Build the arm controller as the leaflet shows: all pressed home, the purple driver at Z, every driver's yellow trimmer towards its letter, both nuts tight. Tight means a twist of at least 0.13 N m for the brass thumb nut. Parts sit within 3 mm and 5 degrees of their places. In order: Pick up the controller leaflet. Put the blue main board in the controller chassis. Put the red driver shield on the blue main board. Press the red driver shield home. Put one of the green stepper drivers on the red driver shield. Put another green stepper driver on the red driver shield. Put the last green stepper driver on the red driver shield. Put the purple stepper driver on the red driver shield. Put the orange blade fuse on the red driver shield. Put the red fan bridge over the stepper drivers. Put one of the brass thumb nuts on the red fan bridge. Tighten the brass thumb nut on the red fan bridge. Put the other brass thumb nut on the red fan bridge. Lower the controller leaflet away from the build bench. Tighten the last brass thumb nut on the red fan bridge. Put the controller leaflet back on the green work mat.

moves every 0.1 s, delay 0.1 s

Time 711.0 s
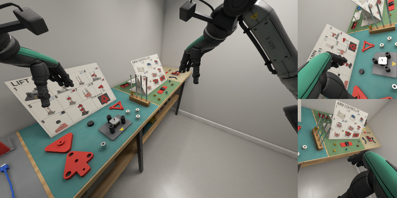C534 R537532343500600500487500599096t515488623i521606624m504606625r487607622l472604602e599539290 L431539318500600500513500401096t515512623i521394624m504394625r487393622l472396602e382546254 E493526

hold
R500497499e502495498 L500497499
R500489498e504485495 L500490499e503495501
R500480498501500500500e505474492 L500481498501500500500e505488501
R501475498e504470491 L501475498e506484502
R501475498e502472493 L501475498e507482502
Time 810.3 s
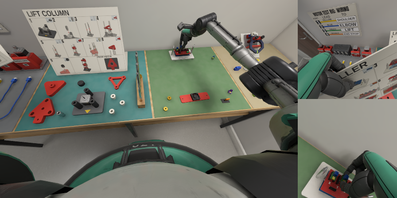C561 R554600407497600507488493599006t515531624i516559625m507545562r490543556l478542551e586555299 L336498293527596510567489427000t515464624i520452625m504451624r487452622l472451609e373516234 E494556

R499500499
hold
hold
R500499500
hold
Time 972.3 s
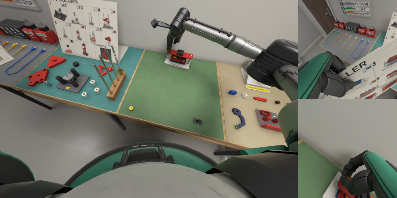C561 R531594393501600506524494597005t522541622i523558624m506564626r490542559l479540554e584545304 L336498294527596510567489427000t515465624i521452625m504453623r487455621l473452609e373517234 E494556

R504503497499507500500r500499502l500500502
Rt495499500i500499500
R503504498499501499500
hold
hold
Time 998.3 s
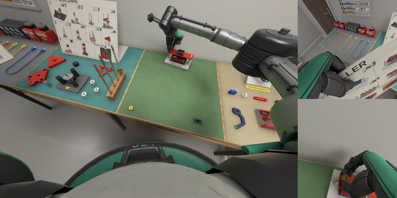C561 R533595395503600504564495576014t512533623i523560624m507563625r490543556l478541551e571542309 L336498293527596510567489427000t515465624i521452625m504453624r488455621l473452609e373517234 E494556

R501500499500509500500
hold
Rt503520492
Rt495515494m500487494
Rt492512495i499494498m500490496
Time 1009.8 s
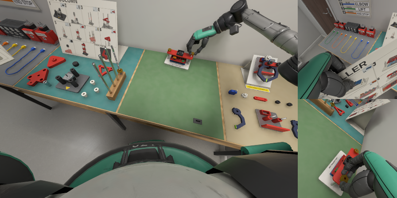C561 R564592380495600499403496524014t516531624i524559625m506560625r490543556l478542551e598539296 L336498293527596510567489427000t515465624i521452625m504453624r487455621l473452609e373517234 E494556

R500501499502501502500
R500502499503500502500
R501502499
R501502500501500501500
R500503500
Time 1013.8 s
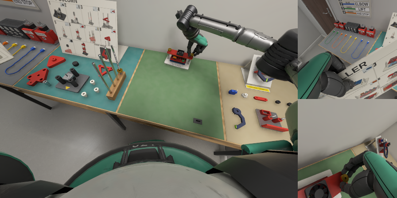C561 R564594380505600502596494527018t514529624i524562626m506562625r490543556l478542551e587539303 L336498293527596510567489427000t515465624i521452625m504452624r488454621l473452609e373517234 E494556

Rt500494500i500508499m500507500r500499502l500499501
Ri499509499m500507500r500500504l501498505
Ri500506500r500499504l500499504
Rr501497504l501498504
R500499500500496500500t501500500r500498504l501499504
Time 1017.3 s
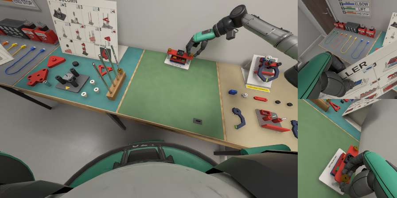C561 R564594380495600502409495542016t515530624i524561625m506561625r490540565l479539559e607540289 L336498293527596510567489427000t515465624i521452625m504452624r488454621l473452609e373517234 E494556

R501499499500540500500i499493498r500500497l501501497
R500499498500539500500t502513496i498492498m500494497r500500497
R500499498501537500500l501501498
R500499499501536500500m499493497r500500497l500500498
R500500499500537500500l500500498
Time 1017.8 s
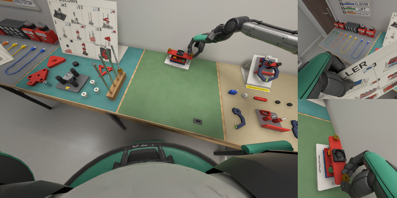C561 R564595379498600505459495591014t514532623i524561625m507562625r490540561l479540555e614535281 L336498293527596510567489427000t515465624i521452625m504452624r488454621l473452609e373517234 E494556

R500500499500540500500r500501497l500500498
R500499500500543499500
R500499500500544499500l500501498
R500499500500545499500
R501499500500545499500r500501499 Lt502477491m501505497r501503499
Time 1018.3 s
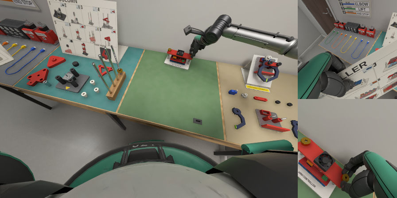C561 R564595379501600505534495594014t515532623i524561625m506561625r490541557l478541552e607537288 L336498293526596510567489427000t515465624i521452625m504452624r488454621l473452609e373517234 E494556

R501499500499545499500
R501499500499545499500e464502529
R501499500499543499500m500494498r499501499
R501499500499533499500 Lm500506496r500502499
R500499500499522499500
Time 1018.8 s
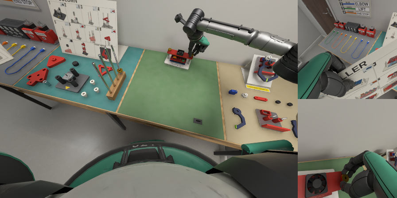C561 R564594380504600503591495540014t515532624i523560625m506561624r490542556l478541551e591539301 L336498293527596510567489427000t515465625i521452625m505453624r488454621l473452609e373516234 E494556

R501499499500511499500
R501499499 Lm500505498
hold
hold
Rt501508498i499496499m500497499 Lm501503498r501503499
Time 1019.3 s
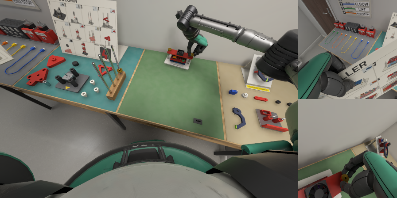C561 R564594380505600502596494527014t515531624i523560625m506560625r490542556l478541551e587539303 L336497293527596510567489427000t515465625i521452625m503453624r488454621l473452609e373516234 E494556

Rt500501500i500499500m500499500
Rt500499500i500501500m500501500
Rt500499500i500502500m500502500 Lm501505497r500502499
Rt500498500i500502500m500502500
Rt500498500i500503500m500503500
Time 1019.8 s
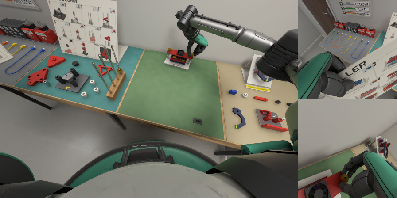C561 R564594380506600502596494527018t515529624i524562626m506562625r490542556l478541551e587539303 L336497293527596510567489427000t515465625i521452625m504453624r488454622l473452609e373516234 E494556

Rt500494500i500507500m500507500r500498502l500499502
Rt500495500r500498506l501498505
Rt500497500l500499504
hold
R500499500500495500500m501501500r500500502l500500502
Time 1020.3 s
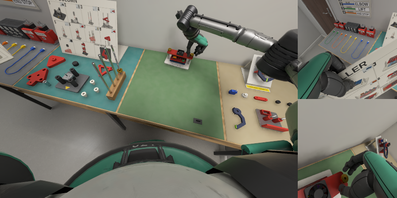C561 R564594380506600502596494527031t515524624i524570626m506569625r490540562l478540555e587539303 L336497293527596510567489427000t515465625i521452625m504453624r488454622l473452609e373516234 E494556

R500497499500484500500r500500502e515495492
R501495499500471501500r500500502 Lr501503498
R502494499500459501500r500500502l501500502
R502496499500452500500r500500502e540492471
R501498499500449500500r500500502e537492469
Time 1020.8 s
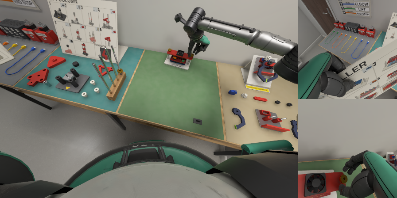C561 R564593380504600504571495570032t515523624i524570626m507570625r490540564l479540558e602536294 L336498294527596510567489427000t515465625i521452625m504453624r488454621l473452609e373517234 E494556

R500500499500448501500l500500501
R500500499500448501500
R501500499500451501500e517494480 Lr500502499
R502499500501457501500
R502498500501461502500
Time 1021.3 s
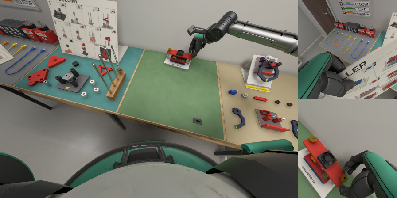C561 R564593379500600504486496599032t515523624i524570626m507570625r490540566l478540559e614534281 L336498293527596510567489427000t515465625i521452625m504453624r488454621l473452609e373517234 E494556

R502500500500462501500
R502499501500462501500
R501499502500462501500
R500501501500458501500
R500504500500455501500
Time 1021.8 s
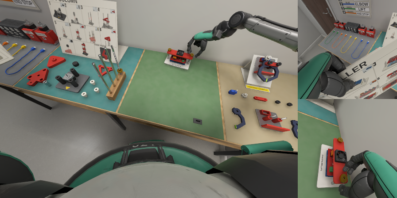C561 R565592380497600503424496565032t515523624i524570626m507570625r490540566l478540559e609538286 L336498293527596510567489427000t515465625i521452625m504453624r488454621l473452609e373517234 E494556

R499505500500465501500
R499504500500479501500
R500502500500490500500
hold
hold
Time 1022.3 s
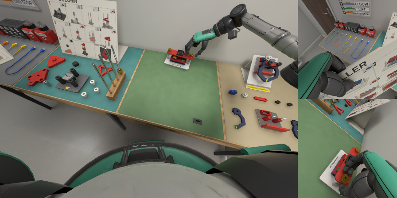C561 R564594379494600501403494525032t515523624i524570626m507570625r490540566l478540559e600541294 L336498293527596510567489427000t515465625i521452625m504453624r488454621l473452609e373517234 E494556

hold
Rt500502500i500497500m500498500
R501500499t500507500i500494500m500493500
Rt500511500i500494500m500490500
Rt500506500i500494499m500495500
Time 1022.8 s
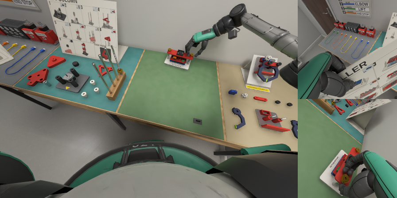C561 R564594379495600501403495525023t515528624i524565626m507565625r490540566l478540559e601541294 L336498293527596510567489427000t515465625i521452625m504453624r488454621l473452609e373517234 E494556

R501500500t500503500i500494500m499500500
Rt501503499i500498500m499497499
Rt501509497i499496498m500494497r500500497l501500498
hold
Rt501510497i499495498m500493498r500500497l501500497
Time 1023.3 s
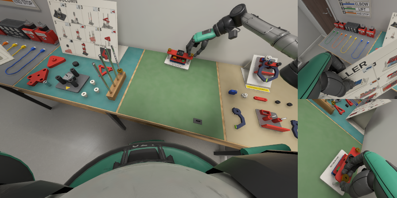C561 R564594379495600501403495525015t515532624i524561625m506563625r490540564l479540558e600541294 L336498293527596510567489427000t515465625i521452625m504453624r488454621l473452609e373517234 E494556

Rr500500497
R500499499500501500500l500500498
R500500499500509500500r500500497l500500498
R501500499500519500500
R501500499500531500500r500501497l500501498
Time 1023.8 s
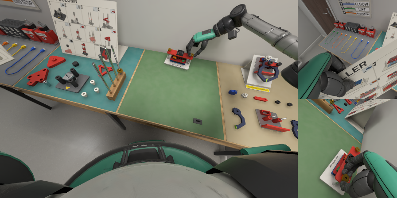C561 R564594379495600501406495534015t515532624i524561625m506562625r490540560l479540555e604540291 L336498293527596510567489427000t515465625i521452625m504453624r488454621l473452609e373517234 E494556

R502500499500539500500t500511497i499494499m500493497l500501498e526488474
R501500499501541500500t501513497m500492497r500501498l500501498
R501500499501539500500t501514496i499492498m499491496r500501498l500501498
R501500499500537500500
R500500499500536500500r500501499
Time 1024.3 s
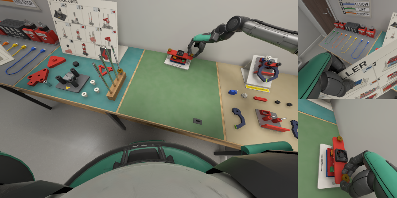C561 R564595379497600504450495586014t515533624i524561626m506562626r490541557l478541551e614535281 L336498294527596510567489427000t515465625i521452625m504453624r488454621l473452609e373517234 E494556

R500500500500537500500r500501499e499504501 Lt500476491r501503499
R501500500500541500500
R501500500500544500500
R501500500501544499500
R501500500500544499500
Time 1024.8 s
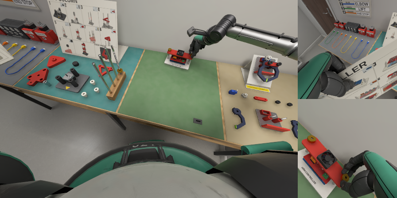C561 R564594379500600505522495597014t516533624i524561626m506562625r490542556l478542551e610537286 L336498293527596510567489427000t515465625i521452625m504453624r488454621l473452609e373517234 E494556

R501500500500544500500e473502527
R501500500500544500500t499511497i498493498m500493498r499501500
R501500500499544499500t499509497i498494498m500495498e464500528
R501500500499542499500
R501500499500531499500t499510497i499495498
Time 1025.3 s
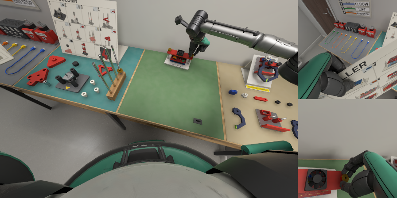C561 R564594380504600503586495550014t515531624i524560625m506561625r490543556l478542551e592539300 L336498293526596510567489427000t515465625i521452625m504453624r488454621l473452609e373517234 E494556

R501500498500519499500
R501500498499509500500t499511497
Rt500513496i499494498m500494498
Rt500514496i499493498
Rt500515495m500493497
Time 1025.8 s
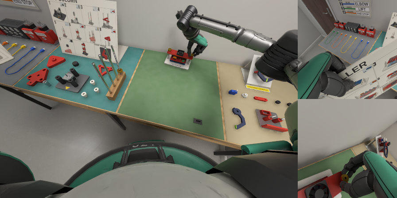C561 R564594380505600501596495526014t515532624i524560625m506561625r489543556l478542551e587540303 L336498293527596510567489427000t515465625i521452625m504453624r488454621l473452609e373517234 E494556

R501499499500500500500
hold
hold
hold
Rt500512497i498494498m500495498
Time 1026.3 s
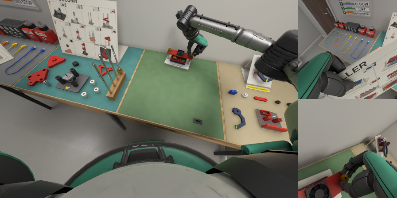C561 R564594380505600501597495525014t515532624i524560625m506561625r489543556l478542551e587540303 L336498293527596510567489427000t515465625i521452625m504453624r488454621l473452609e373517234 E494556

Rt500504499i499498499m500498499
Rt500499500i500501500m500501500
Rt500499500m500501500 Lt501476490m500504498r500503498
R500500499t500499500i500502500m500502500
Rt500499500i500502500m500503500
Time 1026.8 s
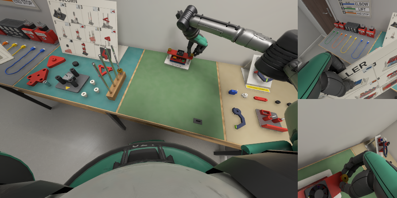C561 R564594380505600501597495526018t515529624i524562625m506562625r489543556l478542551e587540303 L336498293527596510567489427000t515465625i521452625m504453624r488454621l473452609e373517234 E494556

Rt500496500i500506500m500506500r500500501l500500501
Rt500494500i500507500m500506500r500498503l500499504
Rm500505500r501497504l500499503
Rt500498500r501497504l501498505
R500499500500498500500r500499506l501500503
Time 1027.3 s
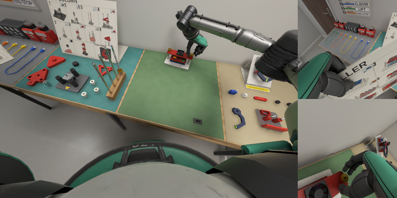C561 R564594380505600501596495526031t515524624i524570625m506570625r490540560l478540554e587540303 L336498293527596510567489427000t515465625i521452625m504453624r488455621l473452609e373517234 E494556

R501498499500489500500r500501504l500500503
R501496499500478500500r500501503l500500502
R502495499500465500500r500500502
R501495499500454500500
R501497499500450501500l501500501e540493468
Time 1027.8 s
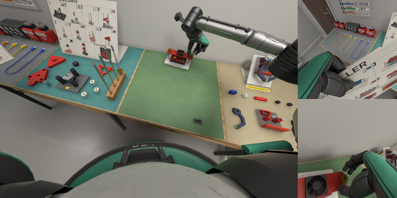C561 R564593380505600503578495562031t515524624i524570625m506570625r490540565l478540558e600538295 L336498293527596510567489427000t515465625i521452625m504453624r488455621l473452609e373517234 E494556

R501499499500449501500
R501499499500448501500l500499501
R501500499500449501500e523493474
R502500499501454501500
R503499500501459502500
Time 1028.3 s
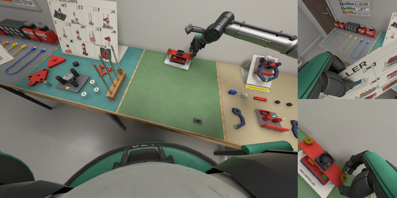C561 R564593379501600504494496600031t515524624i524570625m506570625r490540566l478539560e613535282 L336498293527596510567489427000t515465625i521452625m504453624r488455621l473452609e373517234 E494556

R502499501500461501500l501500500
R502499502500462501500
R502499502500463501500
R501500501500460501500
R501502501500455501500
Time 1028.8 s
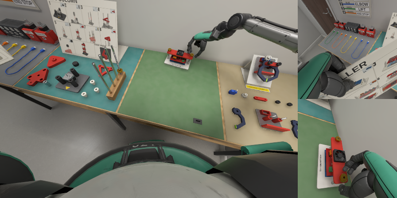C561 R565592379497600503430496571031t515524624i524570625m506570625r490540566l479539560e610538285 L336498293527596510567489427000t515465625i521452625m504453624r488455621l473452609e373517234 E494556

R500504501500459501500
R500504500500472501500
R501503500500485501500
R501502499500494500500
hold
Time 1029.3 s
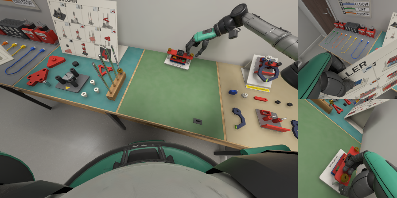C561 R565594379494600501403494525031t515524624i524570625m506570625r490540566l479539560e600541294 L336498293527596510567489427000t515465625i521452625m504453624r488455621l473452609e373517234 E494556

hold
hold
Rt500505500i500495500m500495500
Rt500511500i500490500m500490500
Rt500504500i499499500m500499500
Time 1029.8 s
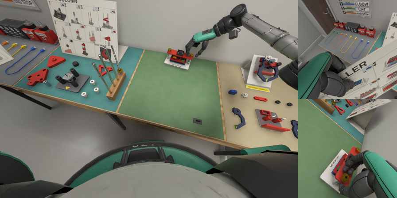C561 R565594379495600501403494525026t515526624i524567625m506567625r490540566l479539560e600541294 L336498293527596510567489427000t515465625i521452625m504453624r488455621l473452609e373517234 E494556

Ri499499500m500499500
Rt500504500i500495500
Rt500506498i500496499m500496499l500500499
R500500500t501511497i499495498m500494498r500500497l500500498
Rt501512496i499494498m500493498l501500497
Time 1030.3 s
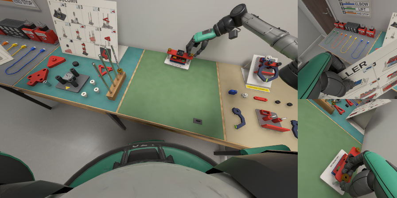C561 R565594379495600501403495525016t515533624i524563625m506564625r490540566l479539559e600541294 L336498293527596510567489427000t515465625i521452625m504453624r488455621l473452609e373517234 E494556

Rt501509497i499495498m500495498r500500497
Ri499495499r500500497l501501497
R500499500500505500500r500500497
R500499500500514500500r500500497l500500498
R500499499500525500500r500500497l500500498e523493480
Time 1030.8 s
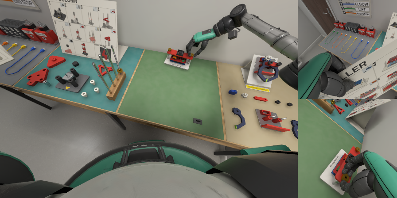C561 R565594379495600501405495530015t515533624i524562625m507563625r490540561l479540555e603541292 L336498293527596510567489427000t515465625i521452625m504453624r488455621l473452609e373517234 E494556

R501500499500535500500
R501500499500540500500r500501498l500501498
R500499499501540500500t501511497m499495498
R500499499501538500500t501512497i499494498m499494498
R500500500500537500500t501513496i499493498m500493498r499501499l500501499
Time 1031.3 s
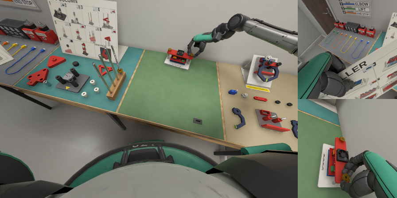C561 R565594379497600504444495583014t515533624i524562625m506563625r491540558l479540552e614536281 L336498293527596510567489427000t515465625i521452625m504453624r488455621l473452609e373517234 E494556

R500500500500536500500
R500500500500539500500r500501499
R500499500500542500500r500501499
R500499501500544500500
R500500501500544500500
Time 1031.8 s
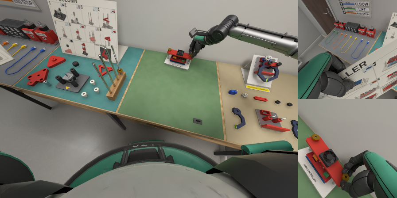C561 R564594379500600505514495599014t515534624i524562625m507563625r490542556l478541551e611537285 L336498293527596510567489427000t515465625i521452625m504453624r488455621l473452609e373517234 E494556

R500499501500544499500
R501499501500545499500
R501500500500545500500e466504528
R501500500500544500500
R501500500499536499500e466501522
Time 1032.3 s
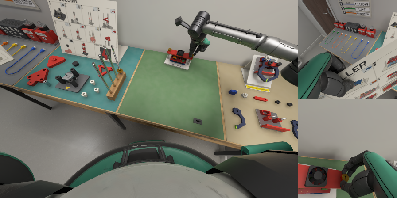C561 R564594379504600504582495556014t515533624i524562625m507562625r490542556l478541551e595540299 L336498293527596510567489427000t515465625i521452625m504453624r488455621l473452609e373517234 E494556

R501500500499525499500t501509497i499496498m499497498r500501499
R501499499500514500500
R501500499500505500500i499497499
Rt501510497i499496499
Rt501512497i499495499m500496499
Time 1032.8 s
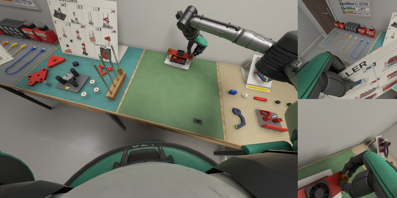C561 R564595380505600502596495527015t515532624i524562625m506562624r490543556l478541551e587540303 L336498293527596510567489427000t515465625i521452625m504453624r488455621l473452609e373517234 E494556

Rt501513496
Rt500506498i499497499m500498499
Rt500499500i500500499m500500499
Rt500499500i500501500m500501500
Rt500498500i500502500m500502500
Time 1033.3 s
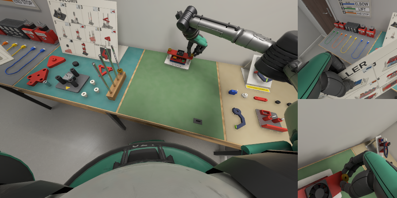C561 R564594380505600502596494527017t515531624i524562625m506562624r490543556l478541551e587540303 L336498293527596510567489427000t515465625i521452625m504453624r488455621l473452609e373517234 E494556

Rt500498500i500503500m500503500 Lt500476491
Rt500497500i500504500m500504500
Rt500495500i500505500m500505500r500498503l500499503
Rr500498506
Ri500503500m500503500r500499505l501497504
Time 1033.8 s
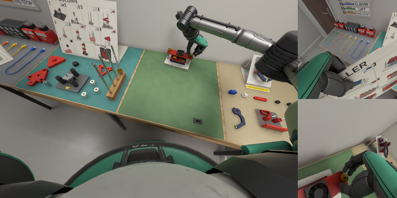C561 R564595380505600502596495527027t515526624i524568625m506568624r490541558l478541553e587540303 L336498293527596510567489427000t515465625i521452625m504453624r488455621l473452609e373517234 E494556

Rm500501501l501499505
R501498500500493500500r500500502
R501496500500482500500r500500502
R501495499500469500500t500499500r500500502l500500502
R501495499500457500500r500500502e538492475
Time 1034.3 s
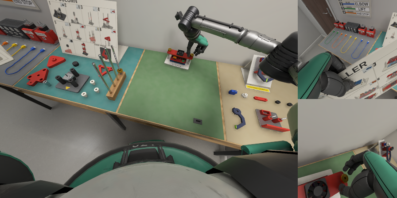C561 R564594380505600502589494544031t515524624i524570625m506570625r490541563l479539558e594539299 L336498293527596510567489427000t515465625i521452625m504453624r488454621l473452609e373517234 E494556

R501497499500450501500r500500502e540491470
R501498499500449501500r500500502
R501499499500449501500
R501500499500448501500
R501500499501452501500e517493480
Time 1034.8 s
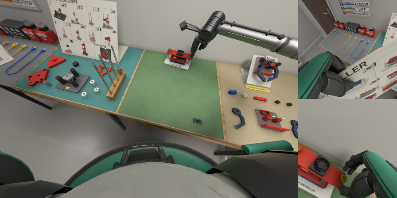C561 R564593380502600504518496598031t515524624i524570625m506570625r490541566l479539560e612536284 L336498294527596510567489427000t515465625i521452625m504453624r488454621l473452609e373517234 E494556

R502499500501458501500
R502498501500461501500
R501499501500462501500
R501499501500462501500
R501500501500461501500
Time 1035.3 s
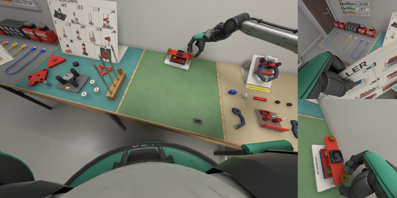C561 R564593379498600504444496583031t515524624i524570625m506570625r490541566l479539560e613536283 L336498293527596510567489427000t515465625i521452625m504453624r488454621l473452609e373517234 E494556

R501502501500457502500
R500503501500456502500
R499504500500467501500
R500503500500482500500
R501501499500492500500
